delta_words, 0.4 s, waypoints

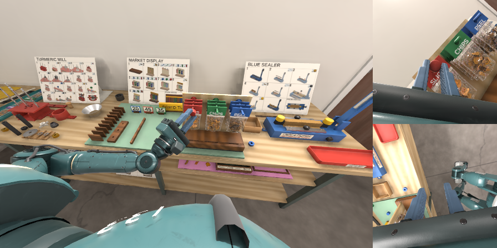R 413 155 160, 0 100 -1, -10 -1 -99, 35. L 16 271 350, 61 -31 73, 50 87 -5, 21. Base. Head 14 42. Camera 487, 0 67 74, 100 0 0

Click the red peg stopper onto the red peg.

L right 1 up 3 away 11 tipaway 0 close 21 E501500
